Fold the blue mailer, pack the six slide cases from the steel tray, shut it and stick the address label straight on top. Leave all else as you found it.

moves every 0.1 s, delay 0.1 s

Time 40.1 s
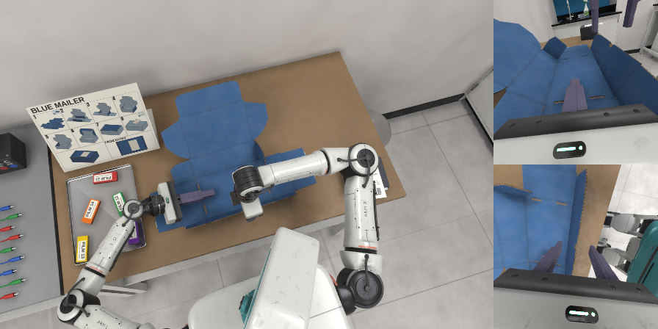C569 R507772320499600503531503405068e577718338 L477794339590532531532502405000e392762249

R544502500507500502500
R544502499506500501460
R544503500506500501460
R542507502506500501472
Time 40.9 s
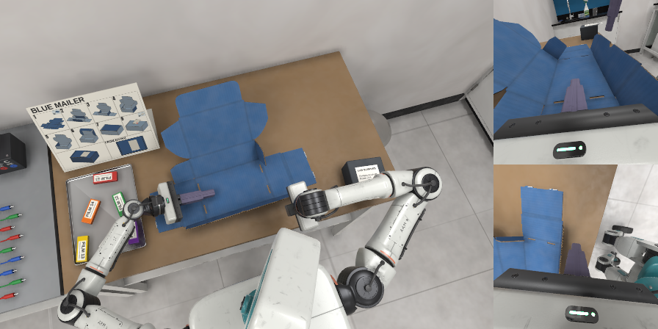C569 R541782322493598520530521407000e618724324 L477794339589532531533502405000e392762248

R504539530
R498520533
R492501535
R483491534
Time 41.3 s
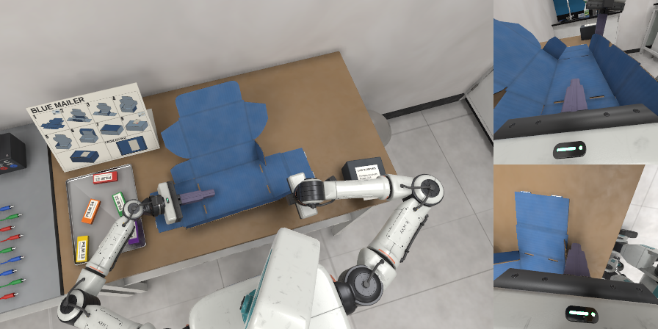C569 R543794335494598519531520407000e622732321 L477794339589532531532502405000e391762248

R476490528
R468491518
R464494508
R465499495e467495517
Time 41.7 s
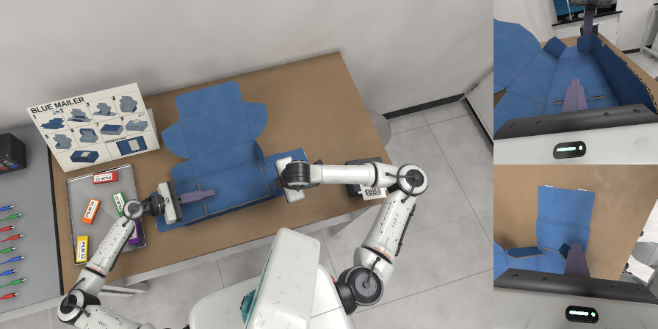C569 R532790344494598519531520407000e613731328 L477794339589532531532502405000e392762248

R470504484
R479507480
R490508482
R496505489
